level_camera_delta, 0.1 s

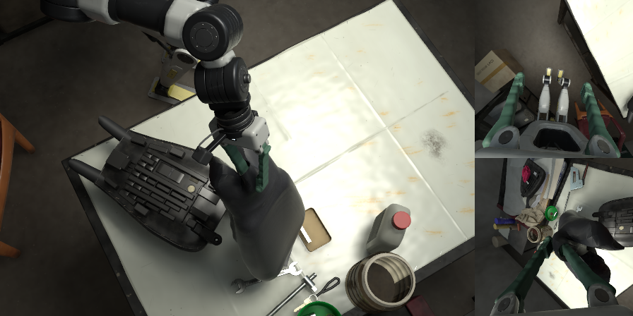R 35 1024 287, 25 85 -46, -82 44 36, 1. L 159 1148 1115, 0 100 0, -28 0 -96, 124. Camera 1541, 0 95 31, 100 0 0

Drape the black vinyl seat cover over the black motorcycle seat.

R450511522502500504499 L499500500500500500500
